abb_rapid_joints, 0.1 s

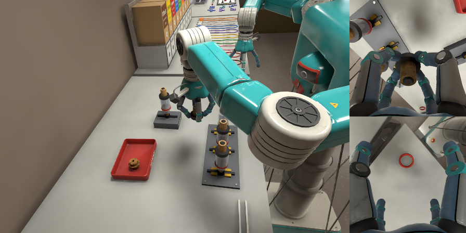R joints 67 78 -61 140 92 -87 -11, 307 -270 95, 0 0 -100, 4 100 0, 126, tips 0 -73 123, 72 0 123, 0 72 123, -72 0 123. L joints 82 51 -60 95 -87 101 75, 480 196 168, 0 0 -100, 97 24 0, 31, tips 0 23 122, 22 0 122, 0 -22 122, -23 0 122. Torso joints 453. Base. Camera 425 689 564, 19 -76 -63, -98 -16 -10
T_ROB_R: MoveAbsJ [67.2,78.1,-61.1,139.7,92.3,-86.7,-11.5], vmax, fine, tool0;
T_ROB_R: g_MoveTo 126.1;
T_ROB_R: Set_thumb [0.0,-72.6,123.2];
T_ROB_R: Set_index [72.4,0.0,123.3];
T_ROB_R: Set_middle [0.0,72.4,123.3];
T_ROB_R: Set_ring [-72.4,0.0,123.3];
T_ROB_L: MoveAbsJ [82.4,50.9,-59.7,95.0,-86.6,101.1,75.1], vmax, fine, tool0;
T_ROB_L: g_MoveTo 31.4;
T_ROB_L: Set_thumb [0.0,22.6,121.5];
T_ROB_L: Set_index [22.1,0.0,121.6];
T_ROB_L: Set_middle [0.0,-22.2,122.0];
T_ROB_L: Set_ring [-22.7,0.0,121.6];
Set_torso [453.2];
Set_base [0.0,0.0,0.0];

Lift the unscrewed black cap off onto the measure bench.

T_ROB_L: MoveAbsJ [82.2,51.4,-59.8,92.1,-87.5,101.1,62.1], vmax, fine, tool0;
T_ROB_L: g_MoveTo 16.4;
T_ROB_L: Set_thumb [0.0,-8.6,99.9];
T_ROB_L: Set_index [-18.7,0.0,88.7];
T_ROB_L: Set_middle [0.0,19.8,87.0];
T_ROB_L: Set_ring [18.2,0.0,88.7];
Set_base [0.3,0.0,0.0];
